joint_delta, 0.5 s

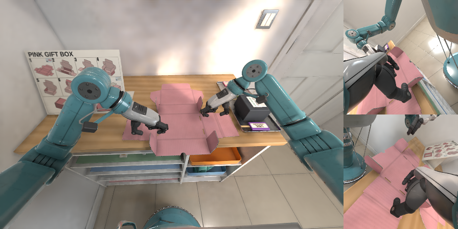R joints 59 37 -33 94 83 -98 -49, 500 -208 64, 0 -10 -100, 1 100 -10, 29, tips 16 16 107, 16 77 108, 6 43 74. L joints 55 24 -35 122 78 -99 -17, 389 62 108, 1 0 -100, 0 100 0, 30, tips 16 -16 107, 16 -78 107, 6 -44 74. Torso joints 260. Base. Camera 166 -3 453, 67 -3 -74, -4 -100 0

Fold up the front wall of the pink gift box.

R502499497500497498502501t500500500i500500500m500500499 L498501498507504497509499t500500500i500500500m500500499 B500500500
